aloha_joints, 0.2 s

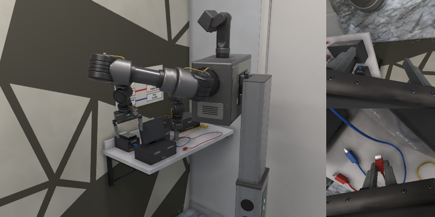R joints 75 44 -113 104 -59 -23 -76, 449 -323 41, 8 -3 -100, 67 -74 8, 16. L joints 110 42 -118 126 -56 3 134, 444 214 266, 5 -24 -97, 63 76 -15, 110. Torso joints 894. Base. Camera -385 1411 784, 45 -85 -27, -89 -46 -3
[1.924, 0.727, -2.054, 2.202, -0.978, 0.056, 2.337, 1.00, 1.309, 0.770, -1.968, 1.815, -1.023, -0.401, -1.319, 0.14, 0.894, 0.000, 0.000, 0.000]

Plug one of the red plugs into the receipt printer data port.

[1.925, 0.727, -2.054, 2.202, -0.979, 0.057, 2.337, 1.00, 1.331, 0.769, -1.952, 1.800, -1.053, -0.355, -1.078, 0.00, 0.894, 0.000, 0.000, 0.000]
